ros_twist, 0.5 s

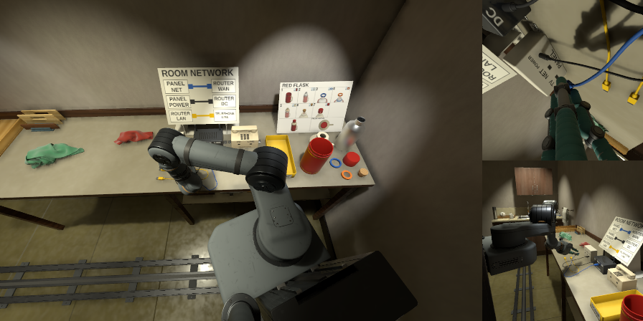R 633 244 90, 86 15 -49, -48 -8 -87, 18. Base. Camera 4 142 897, 50 -21 -84, -39 -92 0

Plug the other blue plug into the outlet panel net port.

twist: {linear: {x: 0.063, y: 0.050, z: -0.027}, angular: {x: -0.01, y: -0.01, z: -0.72}}
gripper: {position: 0.000}
cmd_vel: {linear: {x: 0.000, y: 0.000}, angular: {z: 0.000}}
